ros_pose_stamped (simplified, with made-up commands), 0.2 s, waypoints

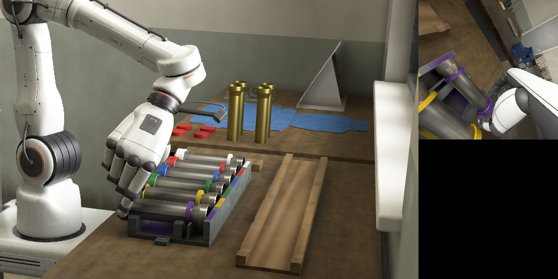R 323 -191 51, -35 9 -93, 1 -99 -10, 30, tips 21 32 176, 22 101 178, 9 64 89, -14 61 79, -31 60 72. Camera 750 -1450 495, -20 95 -23, 97 22 5
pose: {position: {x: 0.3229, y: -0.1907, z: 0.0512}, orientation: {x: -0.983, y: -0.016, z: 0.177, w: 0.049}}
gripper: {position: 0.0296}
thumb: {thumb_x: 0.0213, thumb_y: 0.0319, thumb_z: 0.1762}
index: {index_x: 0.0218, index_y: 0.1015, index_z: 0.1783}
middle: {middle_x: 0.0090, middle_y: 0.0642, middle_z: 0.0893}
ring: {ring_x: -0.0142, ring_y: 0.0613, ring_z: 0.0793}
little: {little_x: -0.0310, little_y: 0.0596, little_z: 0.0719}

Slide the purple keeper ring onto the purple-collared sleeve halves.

pose: {position: {x: 0.3251, y: -0.1910, z: 0.0519}, orientation: {x: -0.983, y: -0.016, z: 0.177, w: 0.050}}
gripper: {position: 0.0147}
thumb: {thumb_x: 0.0220, thumb_y: 0.0442, thumb_z: 0.1745}
index: {index_x: 0.0232, index_y: 0.0886, index_z: 0.1760}
middle: {middle_x: 0.0091, middle_y: 0.0643, middle_z: 0.0893}
ring: {ring_x: -0.0144, ring_y: 0.0616, ring_z: 0.0788}
little: {little_x: -0.0302, little_y: 0.0591, little_z: 0.0723}
